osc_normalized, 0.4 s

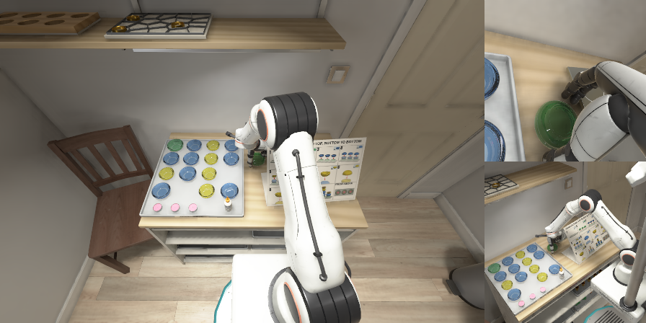R 712 70 22, 1 0 -100, 76 -64 1, 104, tips 21 4 176, 33 129 178, 9 129 178, -14 57 94, -30 55 84. Base. Head 0 50. Camera 19 157 828, 64 0 -77, 0 -100 0

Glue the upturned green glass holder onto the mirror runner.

[0.000, 0.000, 0.000, 0.000, 0.000, 0.000, -0.33, 0.001, 0.052, 0.000, 0.006, -0.027, 0.000, 0.000, -0.049, 0.000, 0.000, 0.000, 0.000, 0.000, 0.000, 0.000, 0.000, 0.000, 0.000, 0.000, 0.000]
